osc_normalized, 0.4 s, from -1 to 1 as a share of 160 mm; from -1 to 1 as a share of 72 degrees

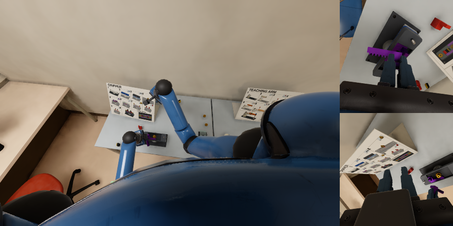R 538 -50 367, 44 16 -88, -70 -55 -45, 21. L 383 84 141, 23 -24 -94, 97 2 24, 11. Base. Head -16 60. Camera 94 -18 948, 48 -13 -87, -27 -96 0

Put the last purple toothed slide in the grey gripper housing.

[0.000, 0.000, 0.000, 0.000, 0.000, 0.000, 0.56, -0.016, -0.172, 0.028, 0.121, -0.133, -0.377, 0.99, 0.000, 0.000, 0.000, 0.000, 0.000]
